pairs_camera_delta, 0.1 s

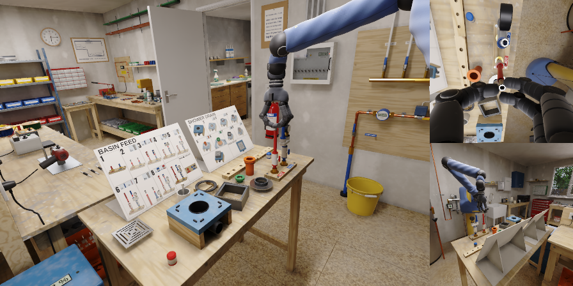R 273 -71 1026, 4 97 23, 75 12 -66, 2, tips 0 -15 159, 15 13 160, -15 7 159. Base. Camera 560, -7 -93 -35

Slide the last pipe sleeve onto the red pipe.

position x=+0 y=+3 z=+1 rotation rx=+0.0 ry=-0.1 rz=+0.1 grip=-2 thumb thumb_x=+0 thumb_y=+3 thumb_z=-1 index index_x=+0 index_y=-6 index_z=-3 middle middle_x=+0 middle_y=+0 middle_z=+0 | base forward=+0 left=+0 turn_left=+0.0
